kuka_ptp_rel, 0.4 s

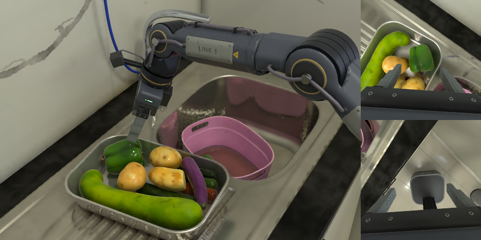R joints -32 42 11 80 -23 74 51, 441 61 1036, 0 0 -100, 0 -100 0, 110. L joints 27 48 -21 40 -15 63 41, 547 664 987, 10 37 -92, 97 -25 0, 83. Torso joints 520. Camera -351 743 1652, 79 -16 -59, -21 -98 -2

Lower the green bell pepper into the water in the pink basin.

R: PTP_REL {A1 -0.01, A2 0.04, A3 -0.01, A4 -0.06, A5 0.00, A6 0.03, A7 0.00}
L: PTP_REL {A1 2.66, A2 4.15, A3 0.65, A4 -3.26, A5 0.89, A6 -1.53, A7 -0.75}
